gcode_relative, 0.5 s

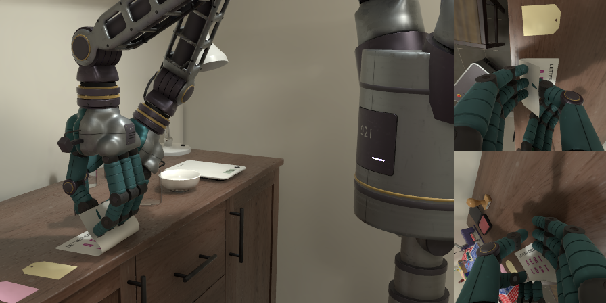R 796 -195 37, 57 -4 -82, -82 -9 -57, 9, tips 0 -20 232, 37 17 235, 0 17 235, -37 18 235. L 788 -47 63, 1 0 -100, 74 -67 1, 6, tips 0 18 231, 37 -17 234, 0 -16 233, -37 -17 234. Camera 927 1078 438, -34 -92 -21, -94 34 1

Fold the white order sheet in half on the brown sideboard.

T1 G91 G1 X-0.1 Y-0.1 Z0.0 A0.0 B0.0 C0.0 S10.1
T1 M100 (ring) 0.0 1.1 0.0
T2 G91 G1 X22.5 Y-18.6 Z-0.4 A-2.7 B-3.2 C2.7 S45.9
T2 M100 (thumb) 0.0 9.9 -0.3
T2 M100 (index) 0.0 -12.0 -0.1
T2 M100 (middle) 0.0 -10.2 -0.8
T2 M100 (ring) 0.0 -12.1 -0.1
